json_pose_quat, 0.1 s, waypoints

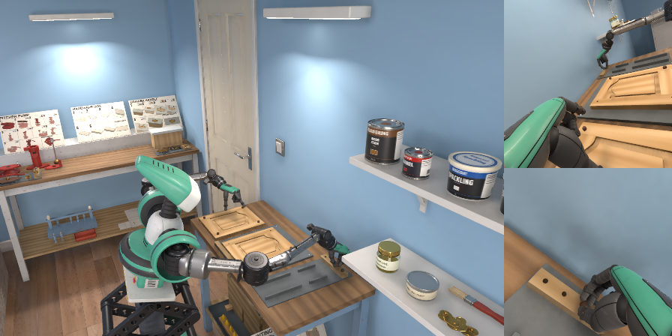R 770 -260 41, 1 1 -100, 99 11 1, 6, tips 16 37 124, 23 59 124, 7 57 125, -10 41 62, -21 39 56. L 495 305 108, 6 -41 -91, -68 65 -34, 72, tips 15 12 123, 15 -105 124, 6 -44 74, -10 -40 66, -21 -40 59. Base. Camera -81 -1460 1089, 33 86 -38, 93 -37 -2
{"right": {"position": [0.770, -0.260, 0.041], "rotation": [0.001, 0.668, 0.744, 0.005], "gripper": 0.006, "thumb": [0.016, 0.037, 0.124], "index": [0.023, 0.059, 0.124], "middle": [0.007, 0.057, 0.125], "ring": [-0.010, 0.041, 0.062], "little": [-0.021, 0.039, 0.056]}, "left": {"position": [0.495, 0.305, 0.108], "rotation": [0.049, 0.365, -0.906, 0.208], "gripper": 0.072, "thumb": [0.015, 0.012, 0.123], "index": [0.015, -0.105, 0.124], "middle": [0.006, -0.044, 0.074], "ring": [-0.010, -0.040, 0.066], "little": [-0.021, -0.040, 0.059]}, "base": [0.000, 0.000, 0.000]}

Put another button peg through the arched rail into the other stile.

{"right": {"position": [0.770, -0.260, 0.043], "rotation": [0.001, 0.665, 0.747, 0.004], "gripper": 0.000, "thumb": [0.015, 0.043, 0.123], "index": [0.023, 0.057, 0.124], "middle": [0.006, 0.052, 0.123], "ring": [-0.010, 0.041, 0.059], "little": [-0.021, 0.039, 0.054]}, "left": {"rotation": [0.049, 0.368, -0.905, 0.207], "gripper": 0.071, "thumb": [0.015, 0.011, 0.123]}}
